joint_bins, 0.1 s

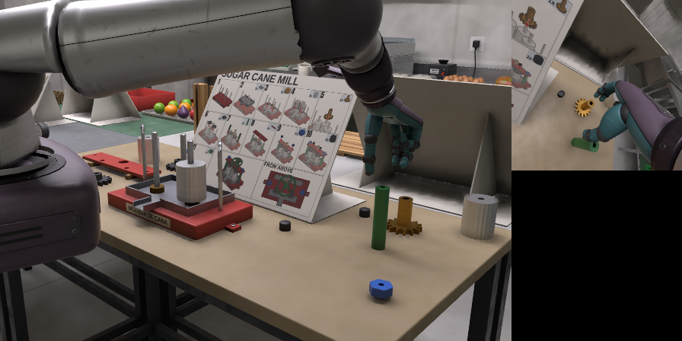R joints 41 80 80 83 -104 53 45, 695 28 137, -1 0 -100, 99 11 -1, 72, tips 15 3 125, 24 90 125, 6 90 126, -10 40 66, -21 39 60. Torso joints 783. Base. Camera -14 -616 391, 53 80 -28, 83 -55 1

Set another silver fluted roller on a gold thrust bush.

122 132 129 110 131 128 120 192 128 128 128 128 128 128 128 128 128 128 128 128 128 128 128 128 128 128 128
